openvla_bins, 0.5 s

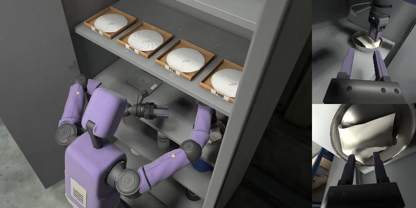R 228 118 1288, 15 70 69, 91 -38 19, 34. L 43 35 1285, 100 6 0, -4 74 -67, 37. Camera 1110, 0 -66 -75

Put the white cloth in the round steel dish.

129 142 144 112 101 125 127 128 128 128 128 128 128 137
